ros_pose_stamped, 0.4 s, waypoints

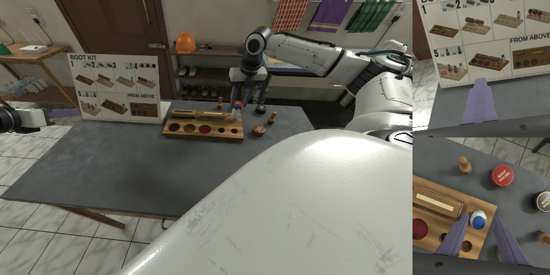R 443 -504 908, 16 -9 -98, -55 -84 -1, 49. L 769 65 954, 59 -60 -54, -71 -70 0, 0. Base. Head -40 49. Camera 130 -50 1280, 51 -42 -75, -64 -77 0
right_pose: {position: {x: 0.4426, y: -0.5040, z: 0.9077}, orientation: {x: 0.954, y: -0.284, z: 0.090, w: 0.022}}
right_gripper: {position: 0.0486}
left_pose: {position: {x: 0.7691, y: 0.0651, z: 0.9538}, orientation: {x: 0.809, y: -0.338, z: 0.443, w: 0.187}}
left_gripper: {position: 0.0000}
base: {forward: 0.0000, left: 0.0000, turn_left: 0.000}
head: {pan: -0.698, tilt: 0.849}

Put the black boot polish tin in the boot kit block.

right_pose: {position: {x: 0.4323, y: -0.5436, z: 0.9303}, orientation: {x: 0.972, y: -0.225, z: 0.064, w: 0.018}}
right_gripper: {position: 0.0598}
left_pose: {position: {x: 0.7691, y: 0.0650, z: 0.9529}, orientation: {x: 0.810, y: -0.338, z: 0.441, w: 0.186}}
base: {forward: -0.0001, left: 0.0000, turn_left: 0.000}
head: {pan: -0.697, tilt: 0.850}
